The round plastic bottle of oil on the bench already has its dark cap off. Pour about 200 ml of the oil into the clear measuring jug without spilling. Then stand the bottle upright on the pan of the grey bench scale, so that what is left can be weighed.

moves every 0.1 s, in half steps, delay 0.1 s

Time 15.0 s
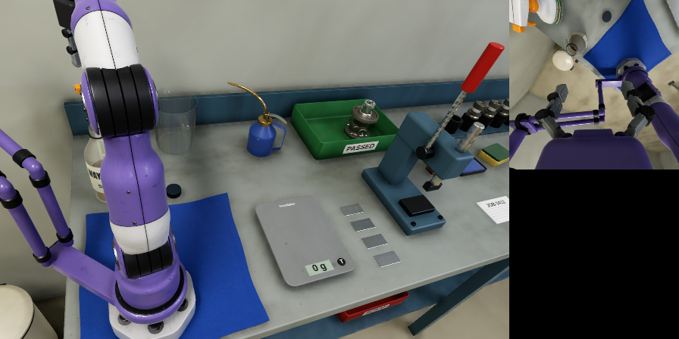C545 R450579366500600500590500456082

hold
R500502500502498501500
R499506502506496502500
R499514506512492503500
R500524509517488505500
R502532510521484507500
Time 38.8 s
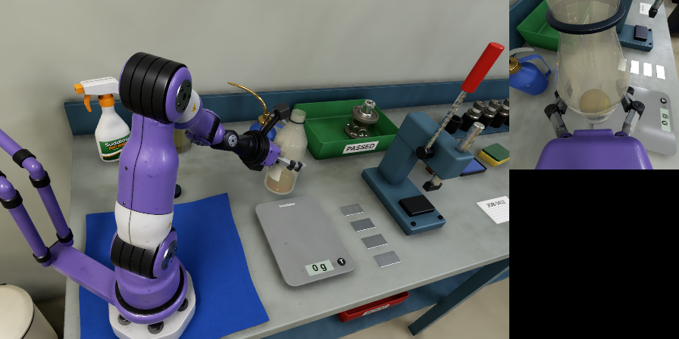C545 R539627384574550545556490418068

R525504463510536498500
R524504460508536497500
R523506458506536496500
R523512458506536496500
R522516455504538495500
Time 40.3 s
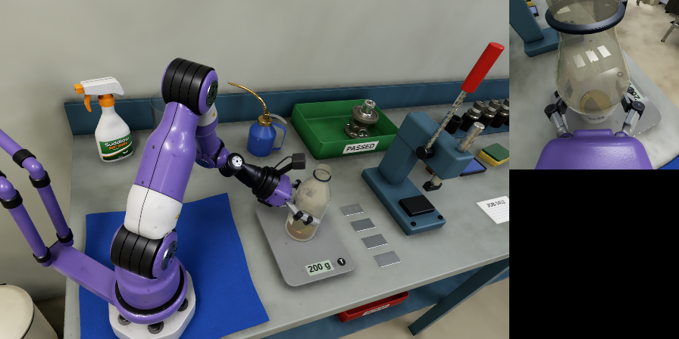C545 R552639358591542493493499400068

hold
hold
hold
hold
hold
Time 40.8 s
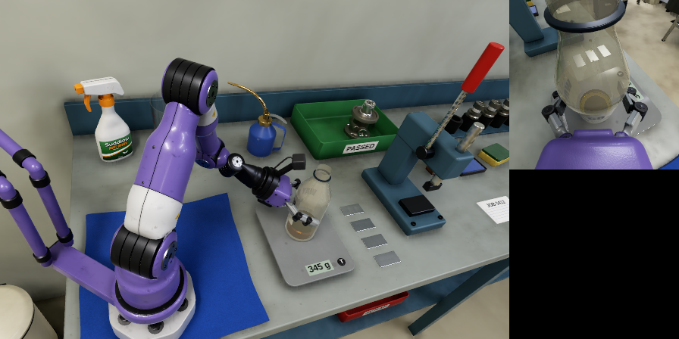C545 R552639358590542494493500400073

hold
hold
R496496500
R488490502
R476480500
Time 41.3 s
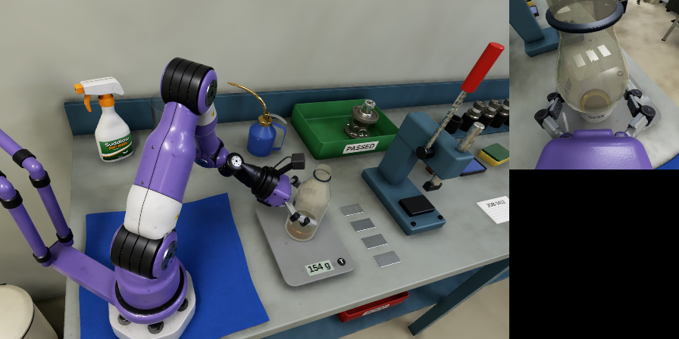C545 R551639358590542494493500400082

R462470501
R451458503
R439448504
R437448505
R442456508
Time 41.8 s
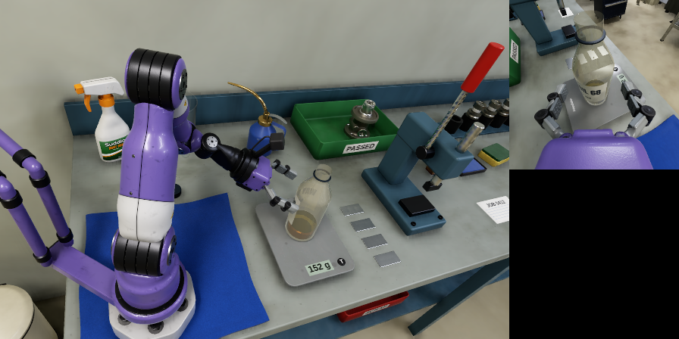C545 R538628359590542494493501400082

R458468506
R473478501
R487488501
R496494500
hold
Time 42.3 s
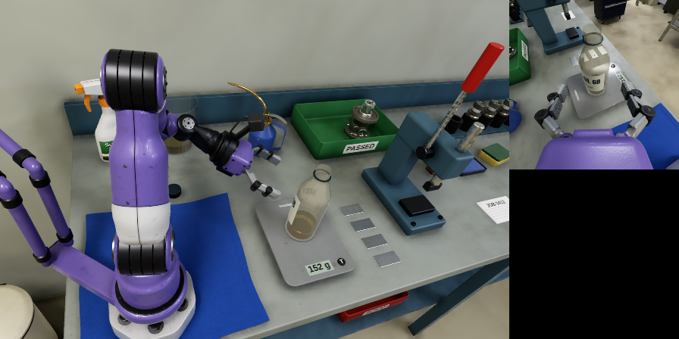C545 R529621360590543494493500400082

R500500500
hold
hold
hold
hold
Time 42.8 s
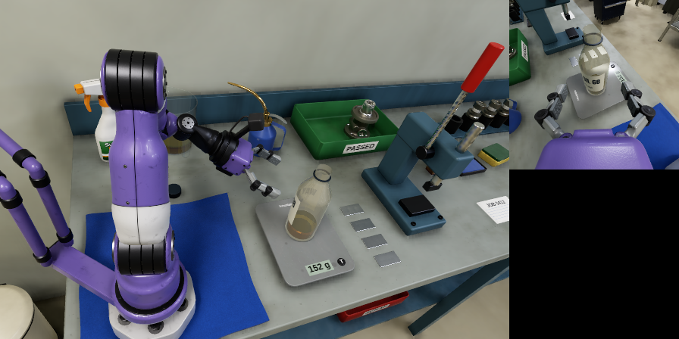C545 R529621360590542494493500400082

hold
hold
hold
hold
hold
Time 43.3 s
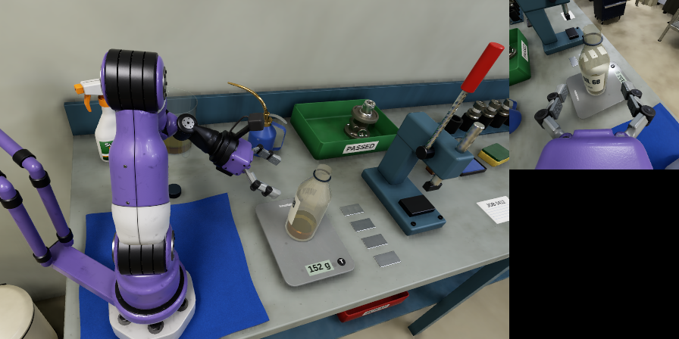C545 R529621360590542494493500400082

hold
hold
hold
hold
hold
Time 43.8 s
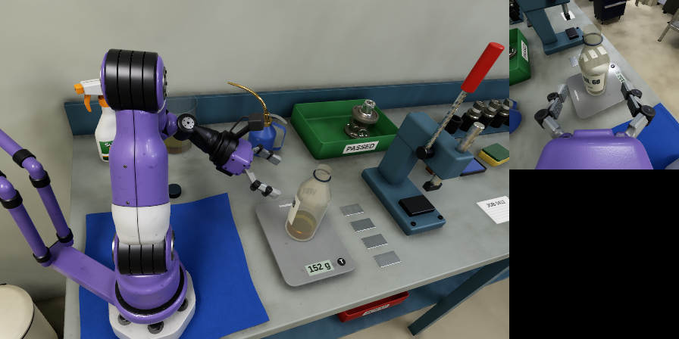C545 R529621360590542494493500400082

done
